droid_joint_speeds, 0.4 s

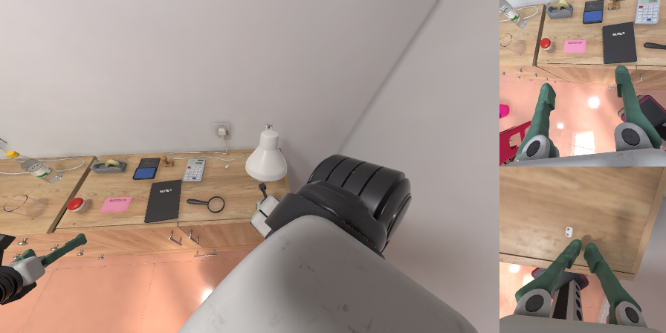R joints -25 -5 100 -20 -59 -135, 245 -326 44, 27 -29 -92, -73 -68 0, 7. L joints 20 34 96 -131 72 -18, 533 227 297, 61 -31 -73, -47 -88 -2, 100. Torso joints 939. Camera 99 -54 777, 39 -43 -81, -74 -67 0

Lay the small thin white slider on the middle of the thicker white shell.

[0.05, 0.00, -0.08, -0.06, 0.05, 0.06, 0.91, 0.00, 0.00, -0.01, 0.00, 0.00, 0.00, 0.00, 0.000]
